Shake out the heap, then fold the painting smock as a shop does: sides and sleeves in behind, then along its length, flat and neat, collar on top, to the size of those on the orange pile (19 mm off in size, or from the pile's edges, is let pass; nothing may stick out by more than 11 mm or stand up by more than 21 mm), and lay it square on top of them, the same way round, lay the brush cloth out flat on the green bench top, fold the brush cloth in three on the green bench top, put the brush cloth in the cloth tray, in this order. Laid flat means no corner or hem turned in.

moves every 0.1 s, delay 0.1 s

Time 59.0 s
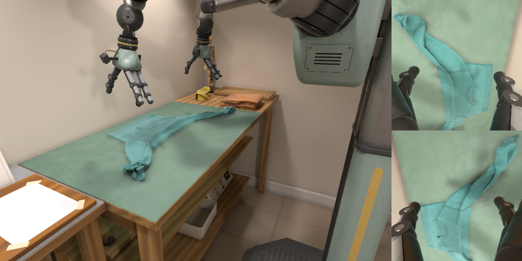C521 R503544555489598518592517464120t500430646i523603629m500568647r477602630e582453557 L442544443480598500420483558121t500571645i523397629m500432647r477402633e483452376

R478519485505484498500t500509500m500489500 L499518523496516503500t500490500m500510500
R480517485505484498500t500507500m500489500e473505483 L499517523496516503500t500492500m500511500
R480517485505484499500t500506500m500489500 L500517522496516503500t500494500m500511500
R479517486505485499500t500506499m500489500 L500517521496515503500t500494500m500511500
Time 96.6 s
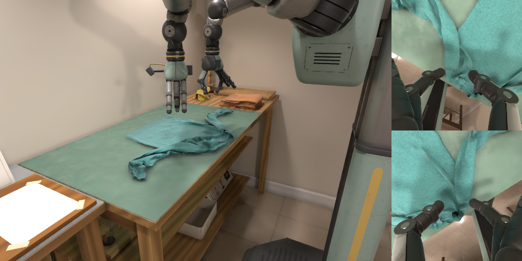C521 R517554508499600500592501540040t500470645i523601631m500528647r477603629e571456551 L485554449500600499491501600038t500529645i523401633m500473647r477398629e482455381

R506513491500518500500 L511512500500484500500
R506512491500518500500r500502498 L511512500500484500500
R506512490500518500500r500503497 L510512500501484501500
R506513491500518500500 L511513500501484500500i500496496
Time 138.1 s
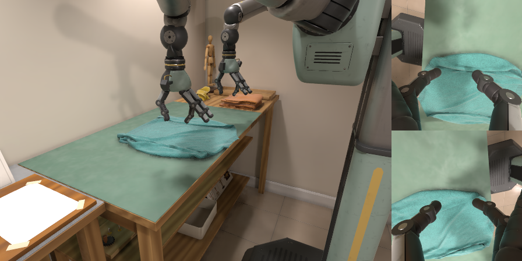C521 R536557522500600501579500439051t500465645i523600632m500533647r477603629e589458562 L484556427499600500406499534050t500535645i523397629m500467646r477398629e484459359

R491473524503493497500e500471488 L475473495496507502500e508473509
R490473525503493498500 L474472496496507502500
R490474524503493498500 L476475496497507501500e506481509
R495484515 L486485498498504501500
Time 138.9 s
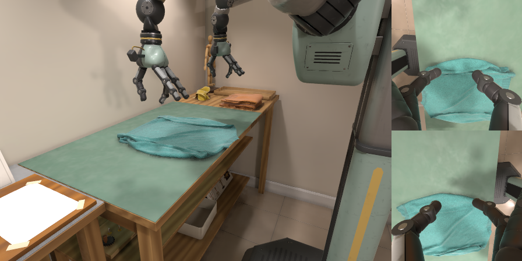C521 R530541537505600507587500451051t500465645i523600632m500533647r477603629e591445557 L468541425496600493412500548050t500535645i523397629m500467646r477398629e488446362

R501500499
R501501499
L501500499
R502500499
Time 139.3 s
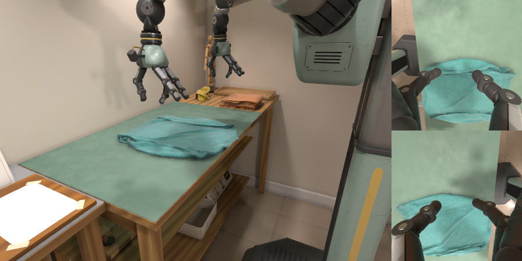C521 R530541537504600508587500452051t500465645i523600632m500533647r477603629e591445557 L468541425496600492412500548050t500535645i523397629m500467646r477398629e488446362

hold
hold
hold
R489506500502492501500t500503500i500503498m500497500 L494506507500508501500t500496500m500503500
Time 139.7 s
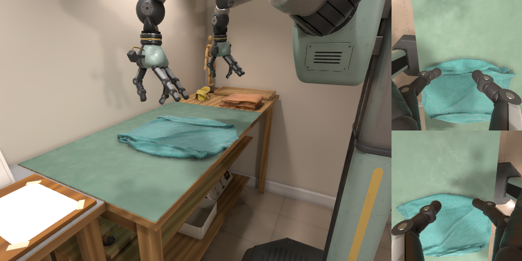C521 R530541537504600508587500452051t500465645i523600632m500533647r477603629e591445557 L468541424496600492412500548050t500535645i523397629m500467646r477398629e488446362

R477513501503484501500t500505500m500495500 L487513514499516502500t500493500m500507500
R471516502504482501500t500501500m500498500e472503487 L484516516499519503500t500489500m500510500
R470516502504482501500t500508499i500499501m500488498r500498501 L484515516499519503500t500498499m500501500
R472514501504481501500t500501500i500501499m500499500r500499500 L485514516499518504500t500491498i500503502m500512497r500502502
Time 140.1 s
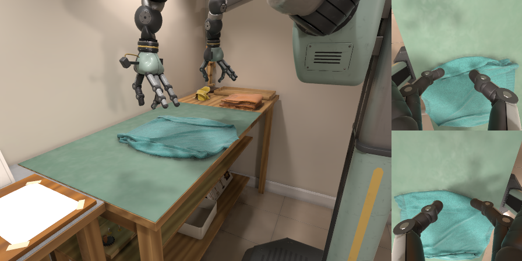C521 R519547538501599513596503472045t500468645i523602630m500530647r477603629e583446554 L462547430491599493426498567036t500528645i523397629m500474646r477398629e486447368

R475513502504482502500t500505499i500499500m500494499 L486513515500518504500t500498500i500500501m500501500r500500499
R474514502503482502500t500500501i500500499m500503501r500502499 L486514515500518503500t500496500m500504500
R472516502503481502500i500503497 L485514517500518503500t500495499i500499500m500506499r500501500
R471515502504481502500i500502498e480515492 L484515517499519503500t500485495i500504503m500523492r500501501e493515516
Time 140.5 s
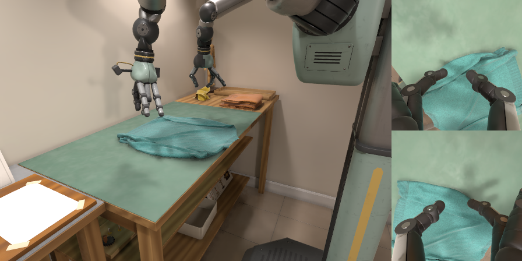C521 R507554539495598517600504501037t500471645i523599633m500526646r477603629e573449549 L455553437485599495447496585029t500524645i523398629m500478646r477400632e484450376

R472514502504482502500t500499500 L484514516499519504500t500499500i500499500m500500501r500496497
R473514502504482502500i500503498 L485514516500518504500t500495499i500501501m500505499r500496497e493518510
R473514502504482502500i500503498e483515491 L485514515500518503500t500506503i500497498m500488505r500496496
R472514503504482502500i500504496e485522495 L485515514500518503500m500493502
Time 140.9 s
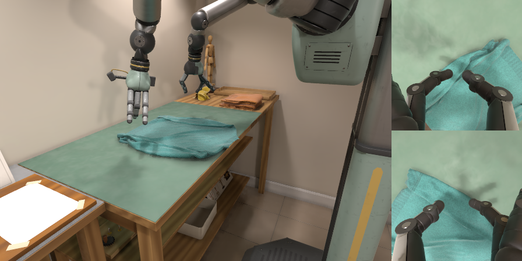C521 R493560540488597521595505529040t500470645i523599632m500527647r477603629e565454545 L448560445480598499473496596014t500518643i523399630m500486644r477399631e481456381

R473514504504482502500 L484513516500518504500
R474515505504481502500i500503497 L484513517499519504500e496514514
R474515504503481502500e487520493 L484514516499519503500e495521510
R473515502504482502500i500504496e488525495 L484514515500518503500t500501500
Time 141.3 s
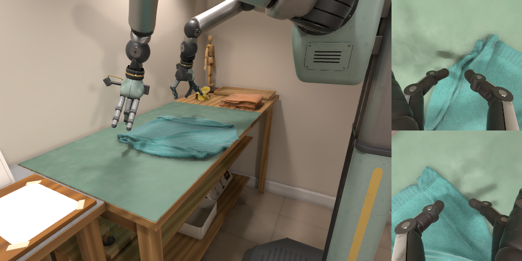C521 R480567542480596522583505555040t500470645i523599632m500528647r477603629e559461542 L440567452475597504502497600025t500522645i523397629m500480646r477398629e480461387

R474515501504482502500i500504496 L485514514500518503500
R473514502504482502500 L485514514499518504500e498515513
R474514503504482502500e488524489 L486514515499518504500e497522511
R473515503504481501500 L485514516500518503500
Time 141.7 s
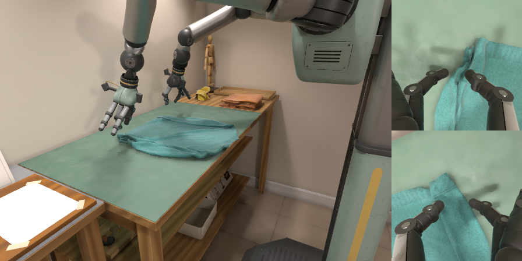C521 R467574543473594521565502576040t500470645i523599632m500528647r477603629e553469539 L432574459473596510530499595025t500523645i523397629m500479646r477398629e478468391

R475513504503483501500e488524487 L486514514500517503500
R485506502502490502500 L492507508500511502500
R497501500
hold
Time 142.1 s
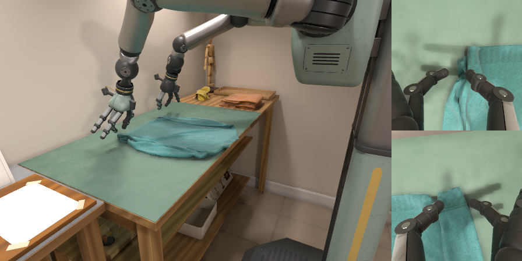C521 R458579544468593518548500588040t500470645i523599632m500528647r477603629e550478535 L427579464473595515548500587026t500523645i523397629m500479646r477398629e478474395

hold
R502500500500500500500
L500500500
R500503500 L500503500t500496500m500503500
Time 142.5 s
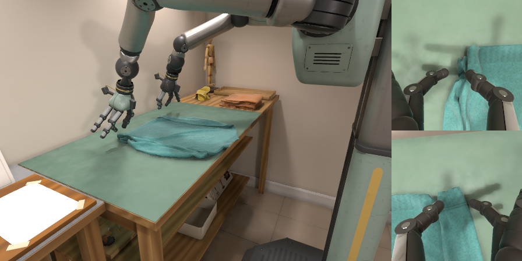C521 R458579544467593518548500588040t500470645i523599632m500528647r477603629e550478535 L427578464473595515548500588026t500523645i523397629m500479646r477398629e478474395

R498506499 L500507501t500496499m500504499
R497509499 L500510502t500489496i500502502m500516494r500503503
R496510499 L500511502t500498500i500501500m500501500r500499500
R496511499 L501511501t500496499m500504499r500500501
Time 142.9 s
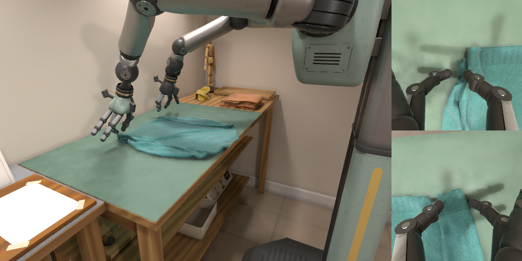C521 R457582544468593518548500588040t500470645i523599632m500528647r477603629e548480534 L427581464473595515548500588016t500519644i523398629m500485645r477398629e478476396

R497511499 L501510501t500491497i500502502m500511496r500504503
R498510499e496518492 L500510501t500500501i500497497m500499501r500500499
R501511499 L501511501t500503502m500494503r500498498e500513506
R503512501 L502511501
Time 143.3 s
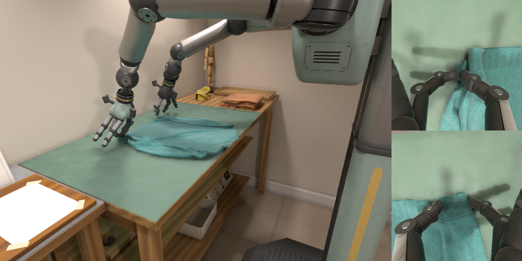C521 R455587544467593518548500588040t500470645i523599632m500528647r477603629e546486531 L426587465473595515548500588001t500512642i523401633m500493642r477401632e478479398

R502513500 L502512499t500504501e500516503
R502509500 L501508500
hold
hold
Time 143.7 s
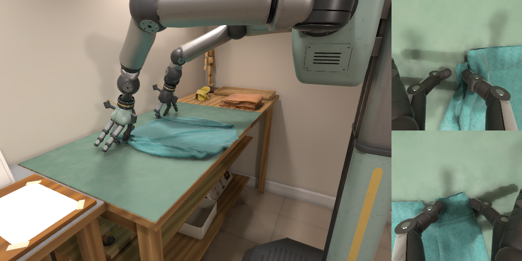C521 R455592544467593518548500588040t500470645i523599632m500528647r477603629e546490530 L426592465473595515548500588016t500517645i523401632m500484647r477397629e478484398

hold
Lt500501500
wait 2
L501498501t500501501
Rm500501500
Lt500501501
hold
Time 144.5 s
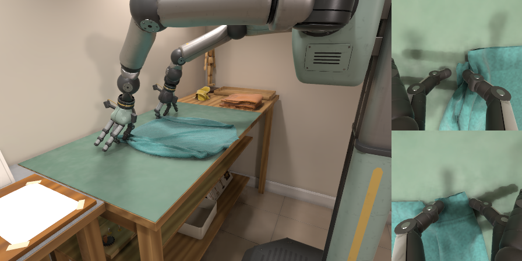C521 R455592544467593518548500588040t500470645i523599632m500528647r477603629e546490530 L426591465473595515548500588017t500519645i523401632m500484647r477397629e478484399

hold
Rt500503500i500503497m500496500 Lt500496500m500504500
Rt500505500m500495500 Lt500494500m500505500
Rm500495500 Lt500494500m500505500
Rt500505500m500495500 Lt500494500m500505500
Rt500505500m500495500 Lt500494500m500505500
Rt500505500m500495500 Lt500494500m500505500
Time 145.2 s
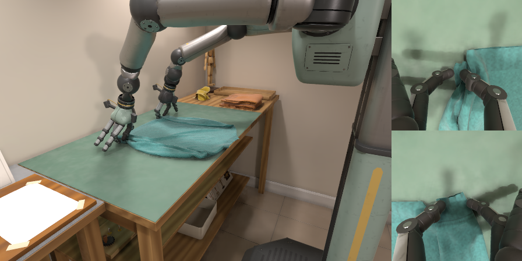C521 R455592544467593518548500588032t500473645i523599633m500523647r477603629e546490530 L426591465473595515548500588007t500513645i523401632m500489647r477397629e478484399

Rt500505500m500495500 Lt500494500m500505500
Rt500505500m500495500 Lt500494500m500506500
Rt500505500m500495500 Lt500493499m500506499
Rt500505500m500495500 Lm500507499
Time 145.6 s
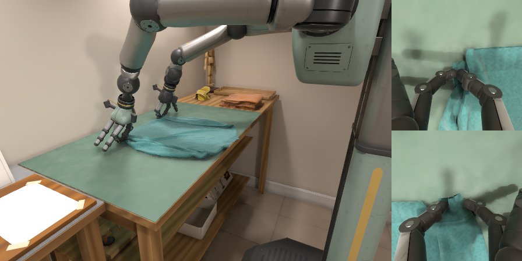C521 R455592544467593518548500588023t500477645i523598633m500517647r477603629e546490530 L426591465473595515548500588000t500508646i523401632m500493647r477397629e478484399

Rt500505500m500495500 Lt500487493i500498498m500519490r500503503
Rt500505500m500495500 Lt500477486i500501500m500534477r500506505
Rt500505500m500495500 Lt500469479i500504503m500544465r500506505
Rt500506500m500494500 Li500505504r500506505
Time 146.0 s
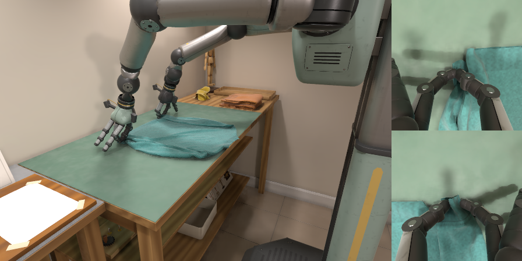C521 R455592544467593518548500588014t500481645i523598633m500512647r477603629e546490530 L426591465473595515548500588000t500505645i523403634m500495648r477399631e478484399

Rt500506500m500494500 Lt500471481i500504503m500543466r500506505
Rt500506500m500494500 Li500502502r500506505
Rt500506500m500494500 Li500502501r500507505
R503502501t500506499m500494499 Li500502501r500506504
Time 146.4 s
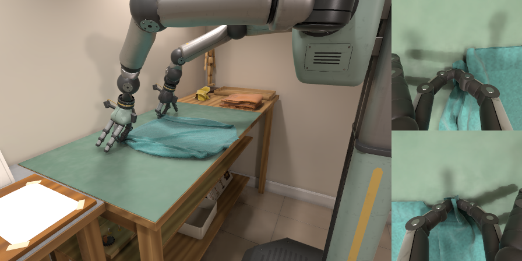C521 R455592544467593518548500588003t500485645i523598633m500506647r477603629e546490530 L426591465473595515548500588000t500503645i523409639m500495647r477406637e478484399

Rt500507499 Lr500503502
Rt500508497m500489495 Lr500503502
Rt500519491i500501499m500473484r500497503 Lr500503502
Rt500528484i500498501m500459470r500494505
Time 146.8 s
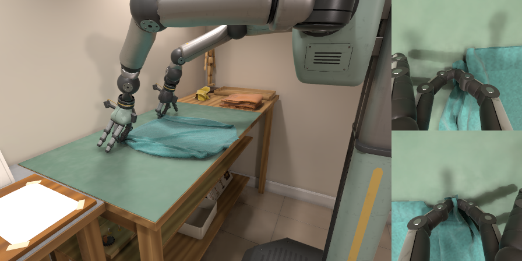C521 R455592543467593518548500588002t500486646i523598633m500506648r477603629e546490530 L426591465473595515548500588000t500503645i523415643m500495647r477411640e478484399

Rt500531481i500495504m500456465r500494505
Rt500531481i500495504r500494505
Ri500497502r500494505
Ri500498502r500494505
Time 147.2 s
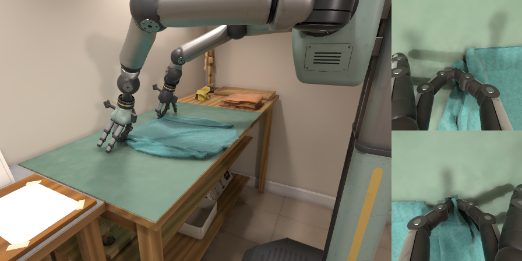C521 R455592543467593518548500588000t500487646i523592638m500505647r477597634e546490530 L426591465473595515548500588000t500503645i523415643m500495647r477414642e478484399

Ri500498501r500494504
Ri500498501r500496503
Rr500497502
R505498503r500497502 L501496498
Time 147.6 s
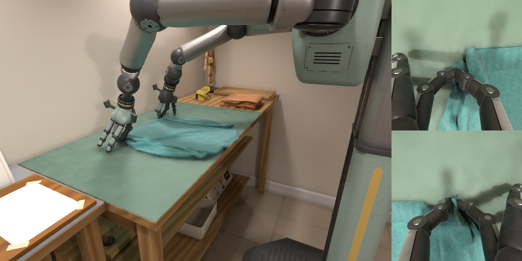C521 R455592543467593518548500588000t500487646i523589640m500505647r477590639e546490530 L426591465473595515548500588000t500503645i523415643m500495647r477414642e478484399

R507492505r500499501 L501491494
R508486505t500529483m500459469r500499501 L501487492
R509482504t500523488i500503498m500466478r500499501 L501486491
R509483504t500518492m500474485r500498501 L501486490
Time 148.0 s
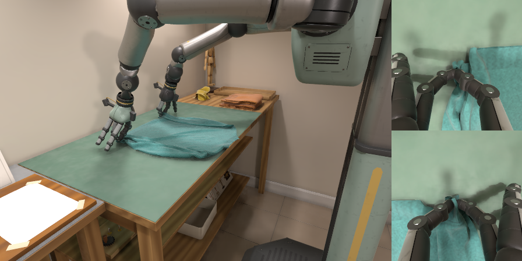C521 R457589545467593518548500588000t500487646i523584643m500505647r477588640e548487533 L426589464473595515548500588000t500503645i523415643m500495647r477414642e478482396

R509484505t500516493m500476487r500499500 L500486490t500472481
R509484505i500504497r500501499 L500487491
R509484505 L499487492
R508488503i500505497r500505497 L501490494t500502500i500493496m500501499r500497498
